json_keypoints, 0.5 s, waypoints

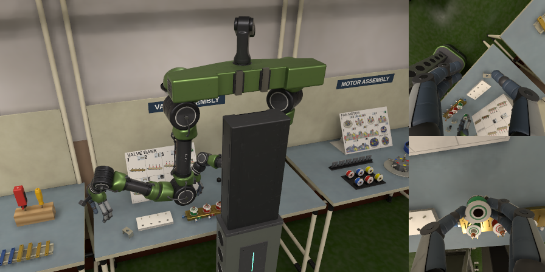R 414 99 913, 6 0 -100, -3 -100 0, 35, tips 0 -26 145, 12 26 146, -12 27 147. L 121 583 1132, 0 0 -100, 82 57 0, 54, tips 0 36 145, 12 -36 146, -12 -35 147. Base. Camera -1059 483 2111, 84 -26 -48, -30 -95 0
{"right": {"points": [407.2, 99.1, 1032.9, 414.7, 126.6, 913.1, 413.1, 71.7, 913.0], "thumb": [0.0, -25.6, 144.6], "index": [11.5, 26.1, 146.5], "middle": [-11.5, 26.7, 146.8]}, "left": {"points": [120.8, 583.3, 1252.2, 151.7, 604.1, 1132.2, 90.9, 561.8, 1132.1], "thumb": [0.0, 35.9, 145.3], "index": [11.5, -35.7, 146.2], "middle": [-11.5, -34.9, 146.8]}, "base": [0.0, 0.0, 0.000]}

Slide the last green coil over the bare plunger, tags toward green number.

{"right": {"points": [328.5, -57.1, 1044.2, 336.6, -28.2, 926.3, 358.0, -62.0, 926.2], "thumb": [0.0, -8.7, 139.0], "index": [11.5, 12.1, 142.6], "middle": [-11.5, 11.7, 142.8]}, "left": {"points": [120.7, 582.8, 1252.5, 151.7, 603.7, 1132.5, 90.7, 561.3, 1132.4], "thumb": [0.0, 36.0, 145.4], "middle": [-11.5, -35.1, 146.8]}, "base": [-0.2, 0.0, 0.000]}
